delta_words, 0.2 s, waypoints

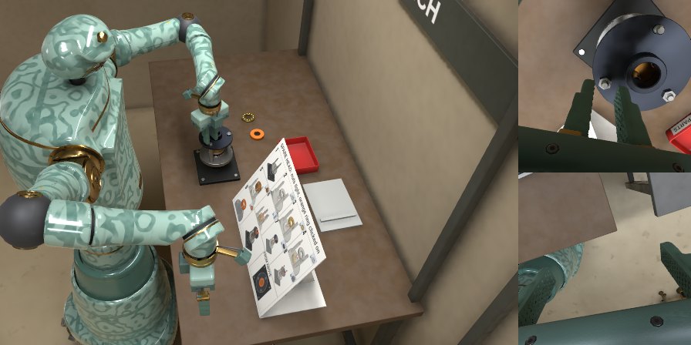R -74 971 544, 0 100 0, 11 0 -99, 110. L -102 1111 1145, -1 100 0, 75 0 66, 22. Base. Camera 1290, 3 74 67, 100 -5 0

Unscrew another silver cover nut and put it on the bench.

R right 0 L down 13 tipaway 0 B500500500
